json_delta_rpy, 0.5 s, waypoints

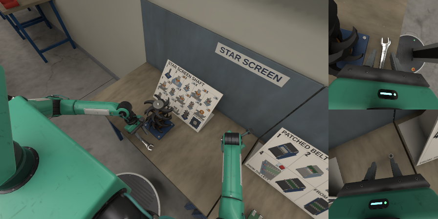R 687 -402 81, 53 -21 -82, -36 -93 0, 42. L 406 60 72, -5 -54 -84, -100 8 0, 42. Base. Camera 147 -255 956, 46 30 -83, 57 -82 2

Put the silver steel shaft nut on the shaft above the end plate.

{"right": {"position": {"x": 13.4, "y": -36.9, "z": -20.0}, "rotation": {"roll": -0.3, "pitch": -0.1, "yaw": -6.1}}, "left": {"position": {"x": -4.3, "y": -7.8, "z": -6.0}, "rotation": {"roll": 0.0, "pitch": 0.1, "yaw": -2.0}}, "base": {"forward": 0.2, "left": 0.0, "turn_left": 0.0}}
